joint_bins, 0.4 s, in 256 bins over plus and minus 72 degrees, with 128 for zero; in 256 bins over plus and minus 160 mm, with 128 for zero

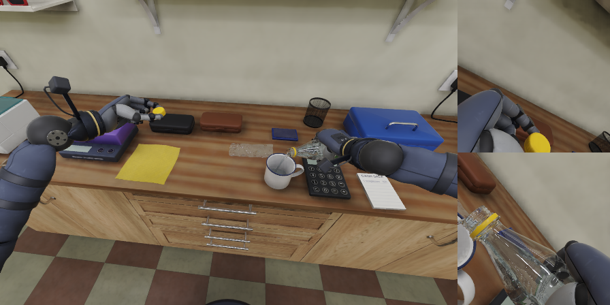R joints 89 62 -105 116 -151 43 -117, 585 -223 916, 33 -1 -94, 89 34 31, 14, tips 17 22 122, 17 56 122, 4 46 124, -12 52 120, -28 65 109. L joints 12 50 4 119 74 -47 67, 546 243 1064, 30 -90 -31, -95 -31 0, 14, tips 15 -25 124, 15 -65 125, 6 -45 63, -10 -43 56, -22 -41 51. Torso joints 654. Camera 130 9 1366, 69 7 -72, 11 -99 0

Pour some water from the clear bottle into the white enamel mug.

128 128 128 128 128 129 128 1 128 128 128 128 128 128 128 128 128 128 128 128 128 128 128 128 128 128 128 128 128 128 0 128 128 128 128 128 128 128 128 128 128 128 128 128 128 128 128
